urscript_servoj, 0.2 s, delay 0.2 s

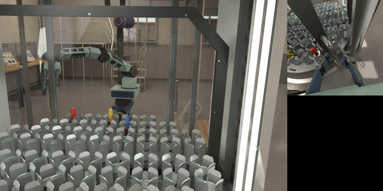R joints 114 60 -44 40 -96 -71 -76, -320 -731 465, 21 -72 -66, -96 -28 1, 40. Torso joints 458. Base. Camera 438 -2138 779, -13 96 -23, 99 13 2
servoj([1.9817, 1.0512, -0.7686, 0.7040, -1.6771, -1.2457, -1.3216])
rq_move(181)
set_torso([0.458])
set_base([0.000, 0.000, 0.0000])

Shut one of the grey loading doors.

servoj([1.9939, 1.0691, -0.7650, 0.6659, -1.6745, -1.2501, -1.3087])
rq_move(238)
